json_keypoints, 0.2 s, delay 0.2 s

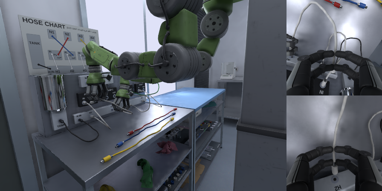R 596 -22 895, -4 33 -94, 0 95 33, 1, tips 18 -9 131, 18 8 130, -18 10 130, -18 -9 130. L 545 163 1011, 0 0 -100, -34 94 0, 1, tips 19 9 131, 18 -8 131, -18 -6 129, -18 6 128. Base. Camera -105 571 1163, 63 -75 -18, -77 -64 -5
{"right": {"points": [600.7, -60.7, 1008.8, 595.9, -31.5, 892.0, 595.9, -11.5, 898.9], "thumb": [18.3, -9.2, 130.7], "index": [18.4, 7.9, 130.4], "middle": [-18.4, 9.7, 130.2], "ring": [-18.4, -9.5, 130.0]}, "left": {"points": [545.1, 163.3, 1131.1, 541.2, 172.8, 1011.1, 548.3, 153.2, 1011.1], "thumb": [18.5, 9.0, 130.6], "index": [18.4, -7.8, 130.8], "middle": [-18.4, -6.1, 128.6], "ring": [-18.4, 6.0, 128.5]}, "base": [0.0, 0.0, 0.000]}

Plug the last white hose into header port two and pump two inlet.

{"right": {"points": [606.5, -59.3, 1003.6, 602.7, -28.9, 887.2, 602.8, -10.0, 893.8], "thumb": [18.3, -3.0, 127.0], "index": [18.4, -1.6, 125.2], "middle": [-18.4, 1.1, 125.6], "ring": [-18.4, -0.7, 125.6]}, "left": {"points": [542.4, 163.7, 1131.7, 539.1, 173.1, 1011.7, 546.0, 153.8, 1011.7], "thumb": [18.5, 2.5, 126.8], "index": [18.4, 1.7, 124.7], "middle": [-18.4, -0.7, 125.2], "ring": [-18.4, 0.7, 125.1]}}
